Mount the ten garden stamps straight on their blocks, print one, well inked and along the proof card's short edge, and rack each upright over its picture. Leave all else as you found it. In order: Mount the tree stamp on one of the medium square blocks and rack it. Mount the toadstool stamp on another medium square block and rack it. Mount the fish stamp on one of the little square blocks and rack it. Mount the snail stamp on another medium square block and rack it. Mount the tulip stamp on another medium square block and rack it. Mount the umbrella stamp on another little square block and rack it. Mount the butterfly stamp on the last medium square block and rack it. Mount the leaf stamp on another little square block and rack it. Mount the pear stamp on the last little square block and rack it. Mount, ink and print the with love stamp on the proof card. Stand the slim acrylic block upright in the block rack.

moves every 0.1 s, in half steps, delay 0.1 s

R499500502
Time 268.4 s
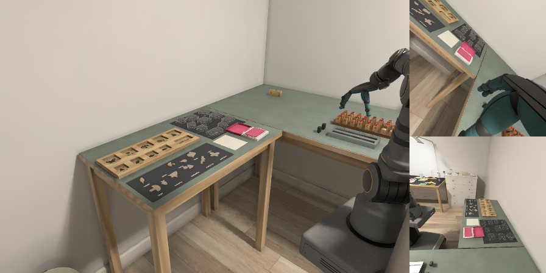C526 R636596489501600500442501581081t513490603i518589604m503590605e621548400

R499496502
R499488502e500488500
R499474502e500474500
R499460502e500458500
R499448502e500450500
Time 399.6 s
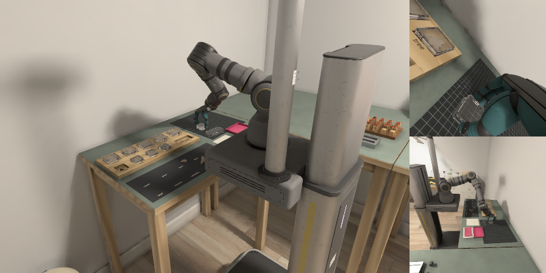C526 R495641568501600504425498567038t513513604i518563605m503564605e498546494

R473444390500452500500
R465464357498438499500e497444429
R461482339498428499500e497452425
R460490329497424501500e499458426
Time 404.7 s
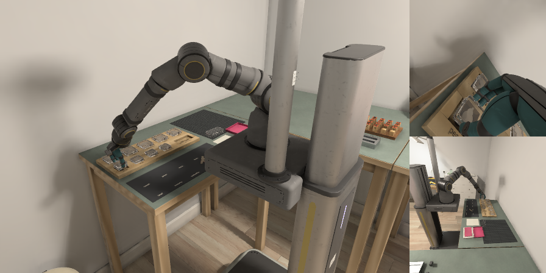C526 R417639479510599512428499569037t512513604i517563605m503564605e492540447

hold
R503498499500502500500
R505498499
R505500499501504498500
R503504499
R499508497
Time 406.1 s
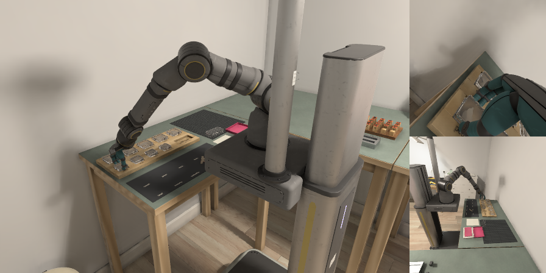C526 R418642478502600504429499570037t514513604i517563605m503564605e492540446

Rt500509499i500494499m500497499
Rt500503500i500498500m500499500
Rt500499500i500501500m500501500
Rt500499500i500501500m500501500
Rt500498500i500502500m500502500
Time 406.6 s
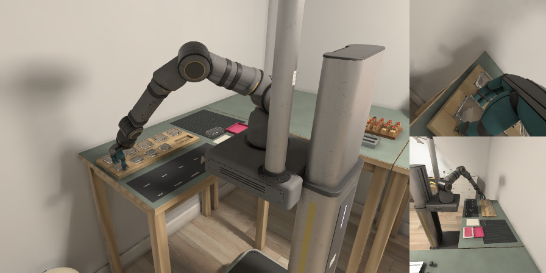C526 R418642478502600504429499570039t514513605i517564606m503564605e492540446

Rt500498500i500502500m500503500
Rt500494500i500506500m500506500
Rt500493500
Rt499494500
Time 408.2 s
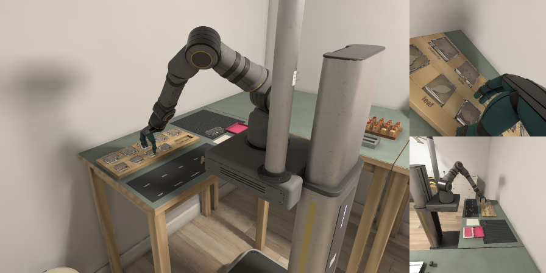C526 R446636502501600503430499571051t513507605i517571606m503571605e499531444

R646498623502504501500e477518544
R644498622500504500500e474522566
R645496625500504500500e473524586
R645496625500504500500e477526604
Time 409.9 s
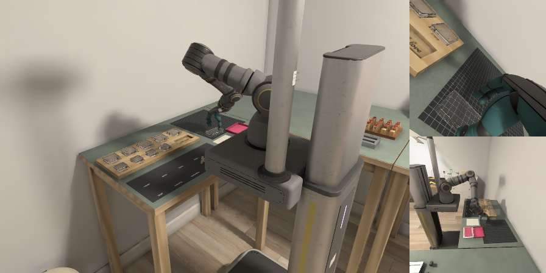C526 R510639556501600503434498575051t513507605i517571606m503571605e494546486

hold
R500500500
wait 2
R501510498
R499518497
R498526499
R497524501
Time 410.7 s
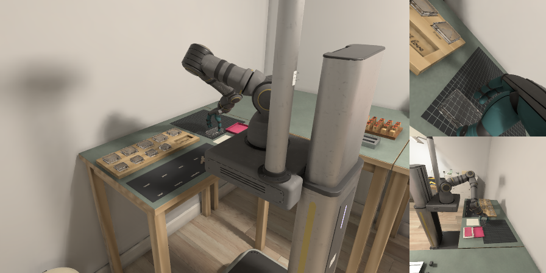C526 R510641556501600503434499575051t513507605i517571606m503571605e494546486

R499520502
hold
R502506501
hold
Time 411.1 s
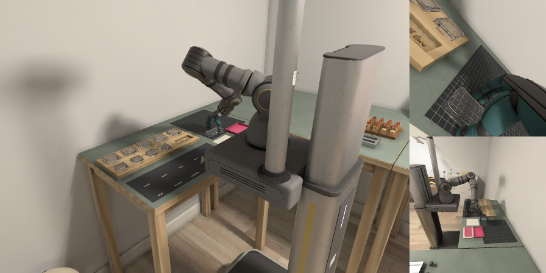C526 R510644556501600503434498575051t513507605i517571606m503571605e494549487

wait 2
Rt500504500i500496500m500495500
hold
Rt500504500i500496500m500495500
Rt500504500i500495500m500495500
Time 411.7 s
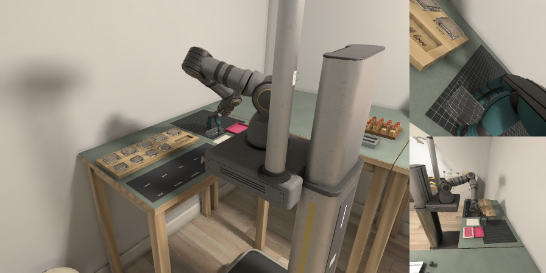C526 R510644556501600503434498575046t513509605i517568606m503568605e494549487

Rt500504500i500495500m500495500
Rt500504500i500495500m500495500
Rt500499500m500500499
Rt500509499i500495499m500497499
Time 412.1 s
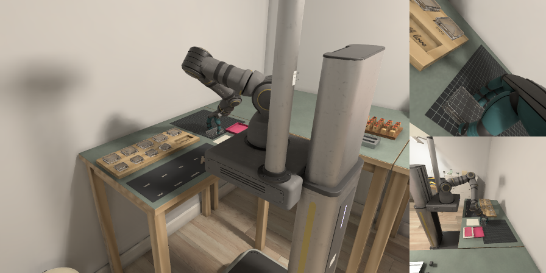C526 R510644556501600503434498575039t513512605i517564606m503564606e494549487

Rt501519496i500489497m500494498
Rt502527494i500485496m500491498
Rt502525494
Rt502525494i499484497m501490498
Ri499484496
hold
R500490500
R502472501
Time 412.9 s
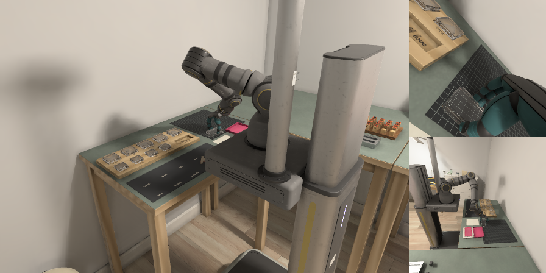C526 R510644556501600503434498575036t513513605i517562605m504563605e494549487

R498450487500516500500
R491434463500544500500
R483438433500574500500e499416370
R478458411500600500500
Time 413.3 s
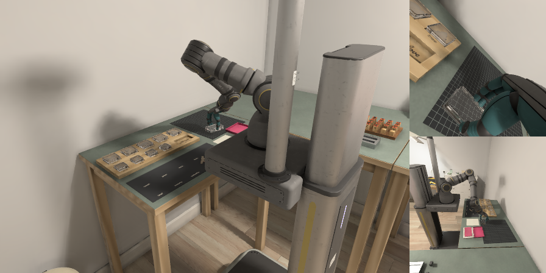C526 R509636553502600503444498583036t513513605i517562605m504563606e494543482

R477480396500614500500
R476494389498622499500
R478500386498626499500e565416443
R476500385498626499500e567424495
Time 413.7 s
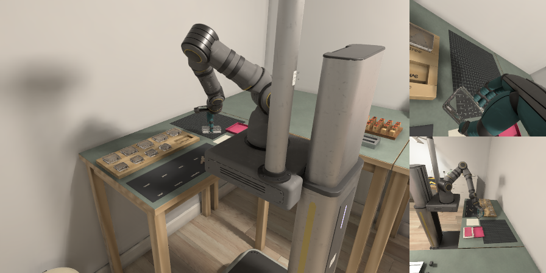C526 R504633535503600500511499599036t513513605i517562605m504563606e499527458

R474498386501626498500e556442530
R471496386501624498500e537464552
R471496386501626498500e521486560
R472498385498626499500e509500565
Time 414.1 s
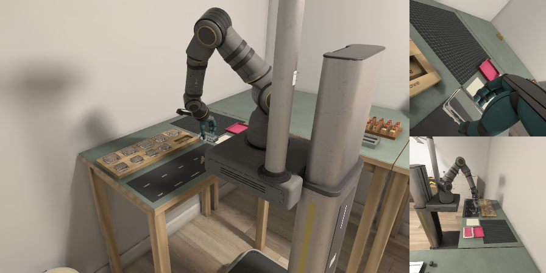C526 R500633520503600500566498575036t513513605i517562605m504562606e506520461

R473498387497622498500e505508567
R476498394496614500500e510510579
R479498412496596500500e516508583
R484498435497572501500e520508577
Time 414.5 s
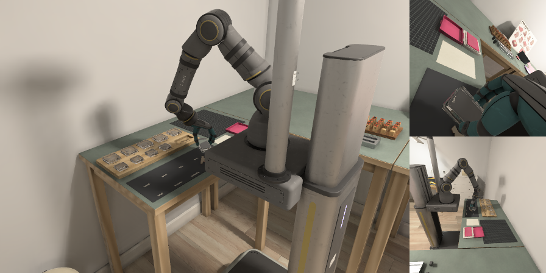C526 R495633503502600498598498519036t513513605i517562605m504562606e507520471

R490498462497546501500e516506556
R495498481e512504532
hold
hold
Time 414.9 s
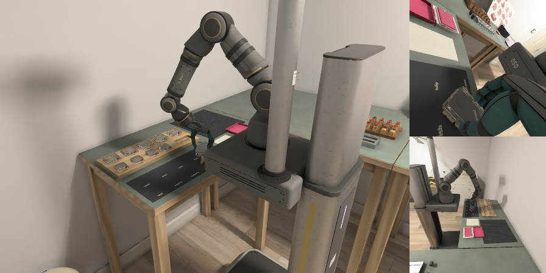C526 R494633497501600497600499493036t513513605i517562605m504562606e510521480

hold
R500500500500502500500
hold
hold
R503514499e496508511
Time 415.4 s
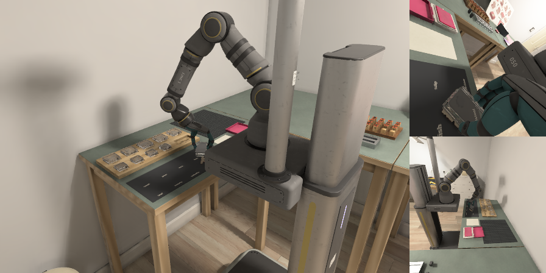C526 R494633497501600497600499492036t513513605i517562605m504562606e510521481

R505528499e491518523
R505538499e490524529
R504538500e488526528
R502530501e491522523
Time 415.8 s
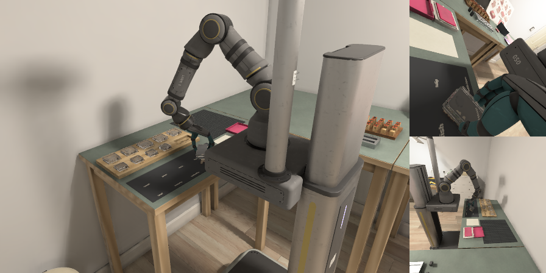C526 R494636497501600497600498492036t513513605i517562605m504562606e509523484

R500520500e496516519
hold
hold
hold
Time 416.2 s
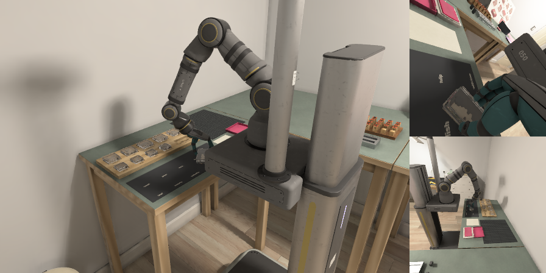C526 R495640496501600497600498492036t513513605i517562605m504562606e508526487

hold
R502506501
R502514501e496512511
R501516503e497514517
R501514503e499514518
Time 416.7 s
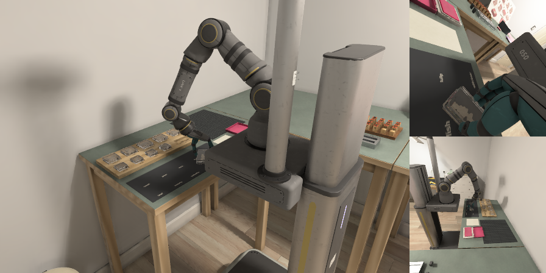C526 R495641496501600497600498492036t513513605i517562605m504562606e508527488

hold
R500502500
R500486500e512494507
R504466505500496500500e526482508
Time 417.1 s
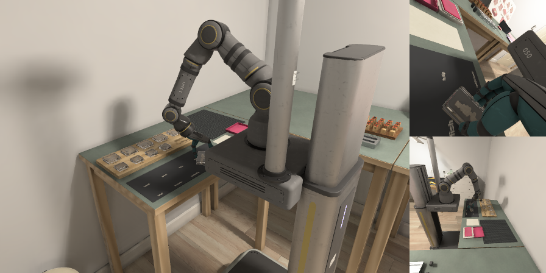C526 R495643497501600497600499492036t513513605i517562605m504562605e508528490

R521442528500476500500
R541430561500450500500
R559442599500422500500
R569464628500404500500
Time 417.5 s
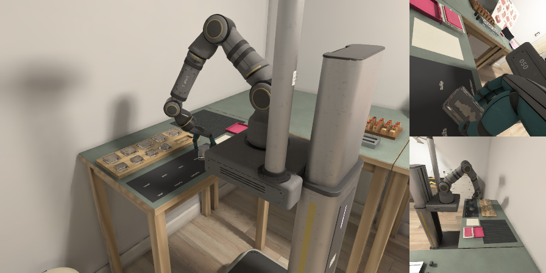C526 R497636500501600497600499503036t513513605i517562605m504562606e514523490

R575484645501396498500
R579494652501394498500
R587498649501396498500
R596500641501400498500
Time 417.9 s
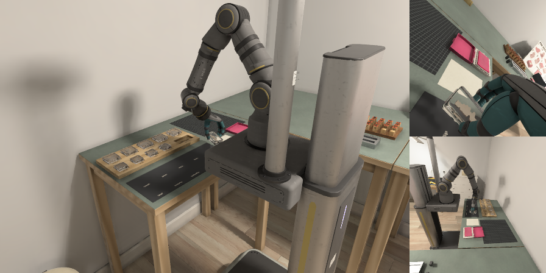C526 R508632521502600498584499554036t513513605i517562605m504562606e523516488

R605500623501408498500
R609502602501414498500
R612502578500420500500e572492519
R611504555498424499500e598494526
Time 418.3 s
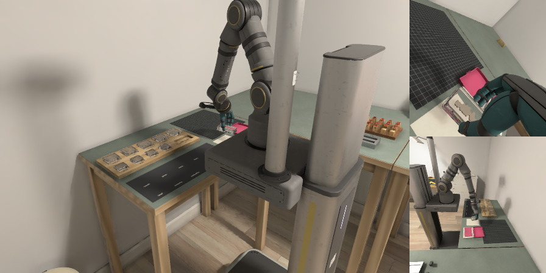C526 R526632543504600501541498591036t513513605i517562605m504562606e535513490

R611504539498426499500e624498525
R609504528499426502500e640504518
R603504518499424502500e649510503
R593502507499428502500e650516488
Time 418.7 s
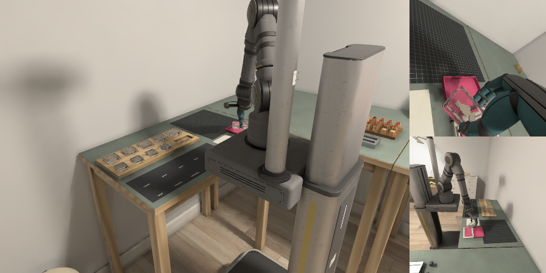C526 R542632549504600501506498600036t513513605i517562605m504562606e549512494

R572502500500440500500
R550498497500458500500
R527498497502476501500t501526493i501485497m499491497
hold
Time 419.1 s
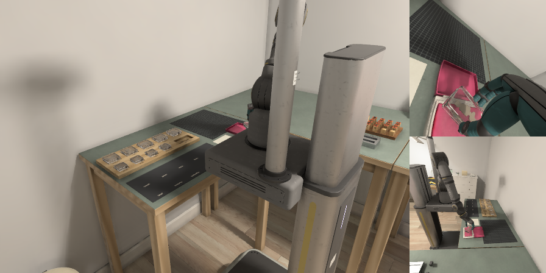C526 R555633549503600502471499596036t513513605i517562605m504562606e570515491

R503500502
hold
hold
hold
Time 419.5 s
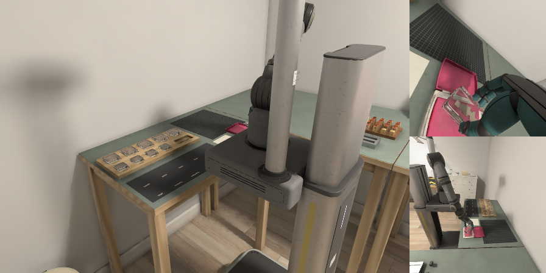C526 R556633549502600503466498594036t513514605i519563605m503563605e574516490

hold
hold
R497500501
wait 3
R501516498
R503532495
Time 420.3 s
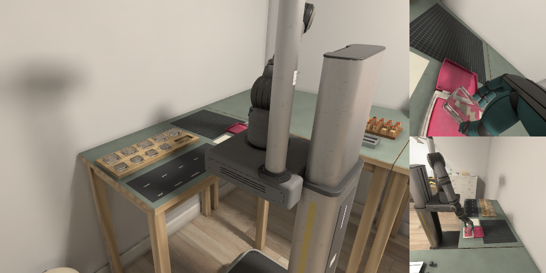C526 R556633549502600503466498594036t513514605i519563605m503563605e574516490

R502540497t503525493i499484496
R501538498
R500524500
hold
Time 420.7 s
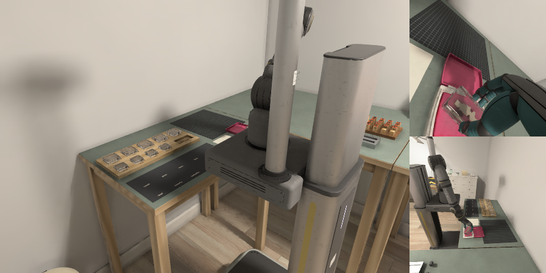C526 R557638549502600503466498594036t514514604i519563605m503563605e574519495

R502492501
R503482499498500499500
R500492500
R500506500
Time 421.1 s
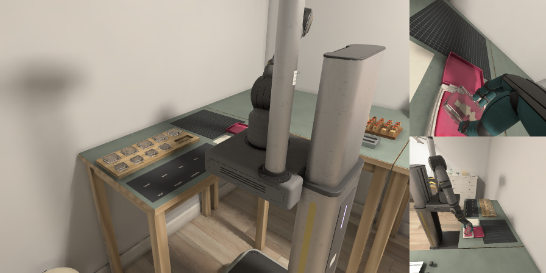C526 R557638549502600503466498594036t514514604i519562605m503563605e574519495

R497516501
R499510502
R497492501
R497482501
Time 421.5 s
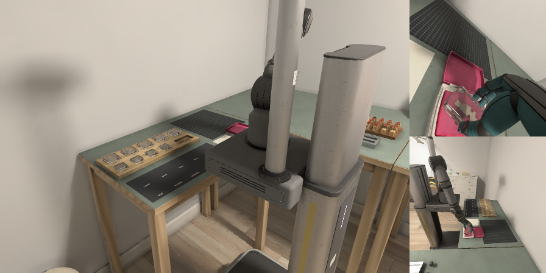C526 R557639549502600502466499594036t514514604i519562605m503562605e574519495

R497492501
R499508502
R500516500
R500510500
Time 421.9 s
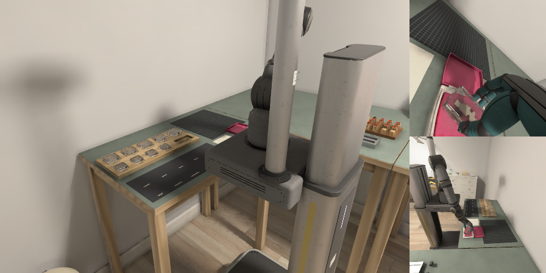C526 R557638549502600502466499594036t514514604i519562605m503562605e574519495

R500490500t500526494m501491498
R500482500
R500492500
R498508499
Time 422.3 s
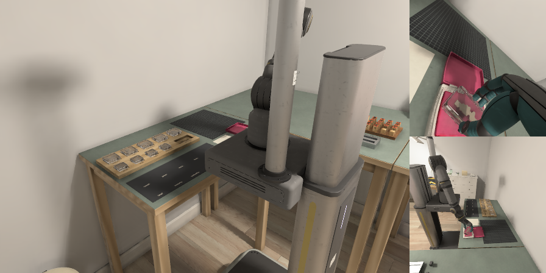C526 R557638549502600502466499594036t513514604i519562605m503563605e574519494

R500518500
R500510500
R499492502
R499482502t503526493i498485496
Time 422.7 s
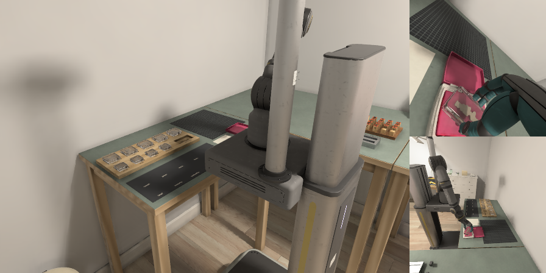C526 R557639548502600502466499594036t512514605i519562605m504563605e574519495

R499492502
R497508501
R498518499
R497510501
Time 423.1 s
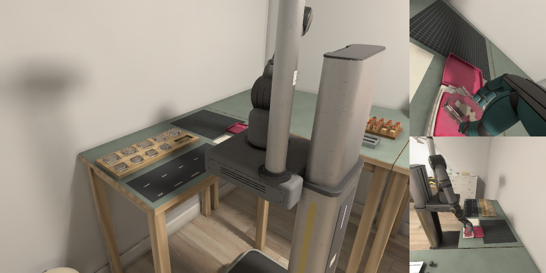C526 R557638548502600502466499594036t513514605i517562605m504563605e574518494

R495490501500498500500
R484474500500494500500
R448464493500482500500
R406464483500466500500
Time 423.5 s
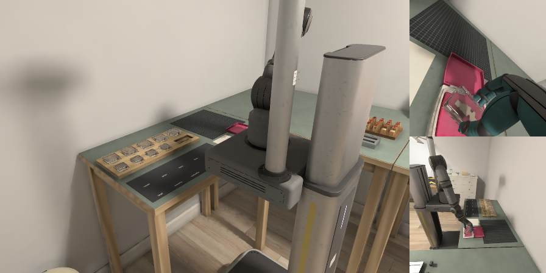C526 R556638549502600502465499594036t513514604i517562605m503563605e574518494

R368476472500452500500
R351490467500444500500
R352500465500446500500
R366506469500452500500
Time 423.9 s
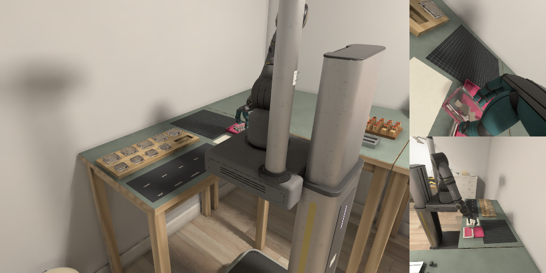C526 R536633544502600503442499582036t514514604i517562605m503563605e567515494

R398512476500464500500
R431516483499476502500
R463512492499486502500
hold
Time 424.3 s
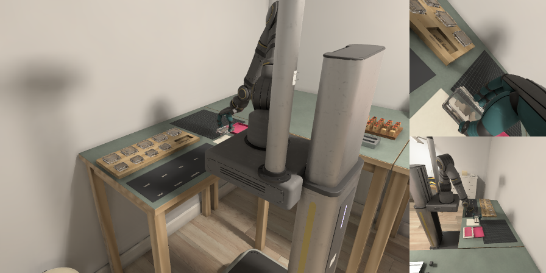C526 R521635541502600503428499569036t514514604i517562605m503563605e563517498

hold
hold
hold
R500514500
R500528500500498500500
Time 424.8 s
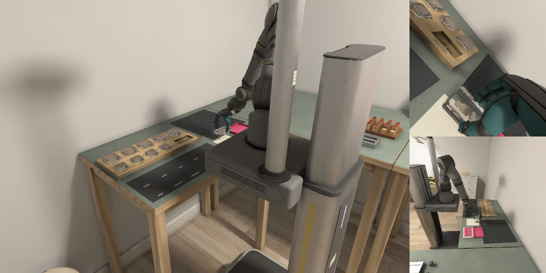C526 R519636540501600503426499567036t514514604i517562605m503563605e562518499

R500538500
R500536500
R501532498
R501528498
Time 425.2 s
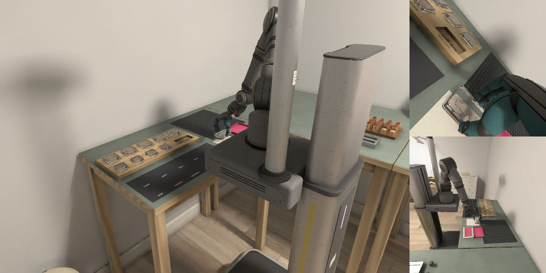C526 R519641540501600503426499567036t514514604i517562605m503563605e562521503

R500520500
R500510500501500498500
hold
hold
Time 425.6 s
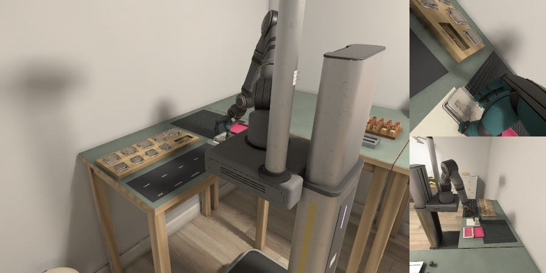C526 R519644540501600503425498567036t514514604i517562605m503563605e561523506

R501496503
R501486503
R501470503501500498500
R491454499504500498500t500525493
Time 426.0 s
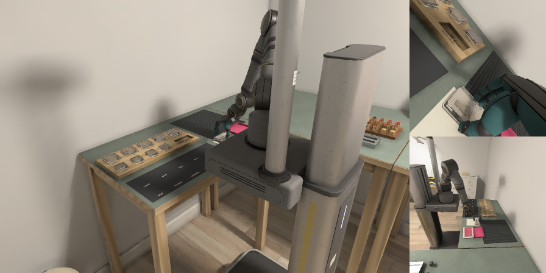C526 R519643540501600503425499567036t514514604i517562605m503563605e560523505

R455444495505502496500
R409444486505502496500
R364460484505504496500
R335478481505504496500
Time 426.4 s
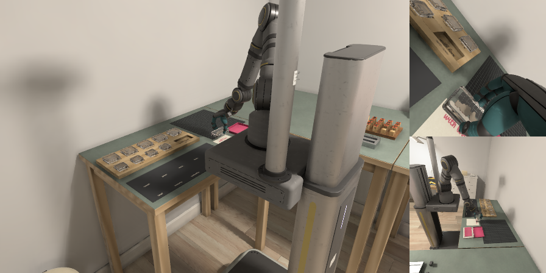C526 R514636540503600506426499567036t513514604i517562605m503563606e555517499

R325492482504504498500
R332502484
R360514486
R396526488502502501500
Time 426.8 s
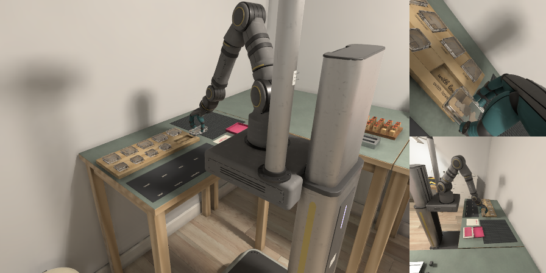C526 R488633538505600507427499569036t512514604i517562605m503563606e534516495

R437530494
R469528498
R488518500
R497510501500500500500
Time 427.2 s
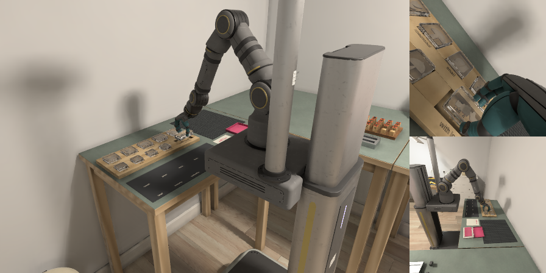C526 R474638536505600508428498569036t512514604i517562605m503563606e522521495

R500504500
hold
hold
hold
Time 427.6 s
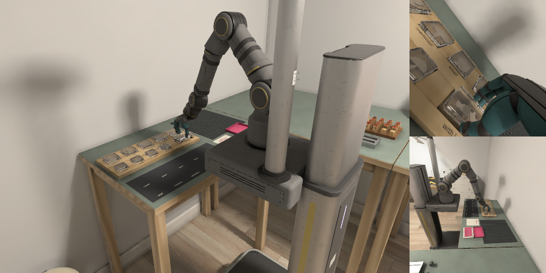C526 R474639536505600508428498569036t512514604i517562605m503563606e521522496

Rt503525494m500490497
hold
R502498501
hold
hold
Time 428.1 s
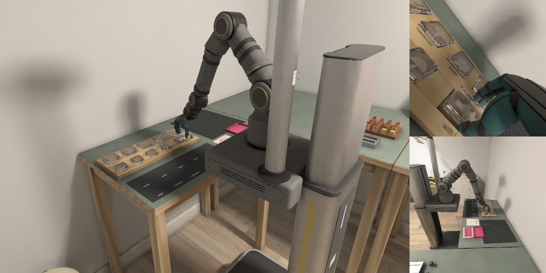C526 R474639536505600508428498569036t514514604i517562605m503563605e521522496

R502502501502500497500
R501504498506500494500
R498508496506500494500
R498510496
R500514500499500502500
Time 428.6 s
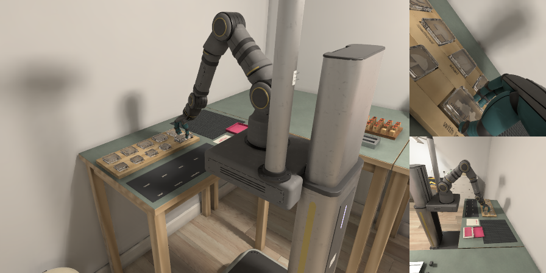C526 R474640536508599510428499569036t514514604i517562605m503563605e519522494

R502512504493500508500
R502508504491500508500t501526494i500485497
R502504504
hold
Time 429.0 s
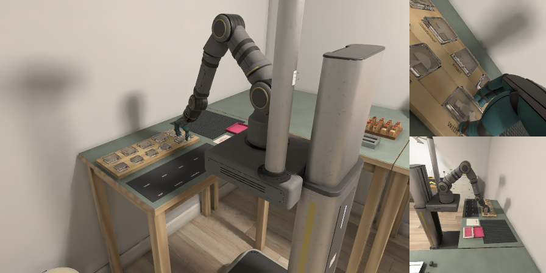C526 R474642536505600508428499569036t514514604i517562605m503563605e520524497

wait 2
Rt500520496i500488498m500493498
Rt500507499i500496499m500497499
Rt500499500i500501500m500501500
Rt500499500m500501500
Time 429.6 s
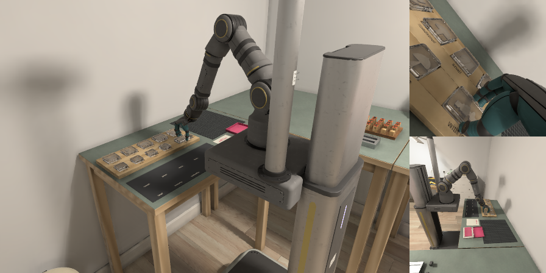C526 R474642536504600506428499569038t513513605i518563605m503563605e521524498

Rt500498500i500502500m500502500
Rt500498500i500502500m500502500
Rt500495500i500506500m500506500
Rt500491500i500510500m500510500
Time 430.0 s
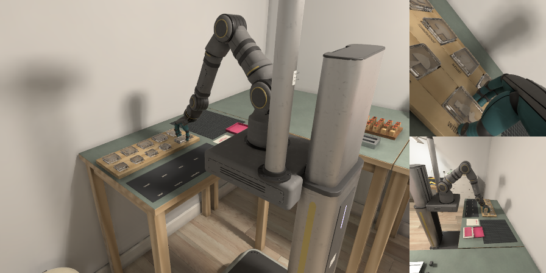C526 R474642536504600506428499569042t513511605i518565605m503565606e521524498

Rt500490500i500511500m500511500
Rt499493500
Rt499497500
hold
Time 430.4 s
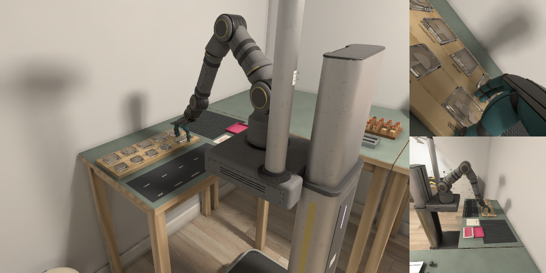C526 R474642536504600506428499569062t513501605i518576606m503576606e521524498

Re505502503
Re521504516
Re537508533
Re551514543
